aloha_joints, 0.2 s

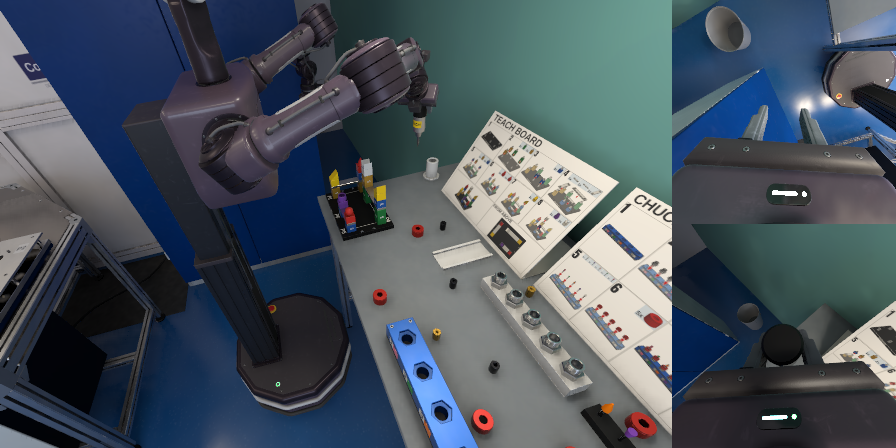R joints 117 15 -113 86 -33 8 -60, 617 112 289, 43 56 -71, 80 -60 0, 41. L joints 114 4 107 108 65 18 -48, 323 534 142, -1 0 -100, -43 -90 0, 46. Torso joints 795. Base. Camera 180 -795 707, 10 74 -66, 97 -22 -11
[1.994, 0.061, 1.862, 1.888, 1.133, 0.309, -0.834, 0.41, 2.037, 0.269, -1.976, 1.508, -0.571, 0.140, -1.053, 0.37, 0.795, 0.000, 0.000, 0.000]

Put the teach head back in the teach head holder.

[1.994, 0.061, 1.862, 1.890, 1.134, 0.309, -0.834, 0.41, 1.980, 0.134, -1.979, 1.317, -0.602, 0.103, -0.994, 0.01, 0.795, 0.000, 0.000, 0.000]
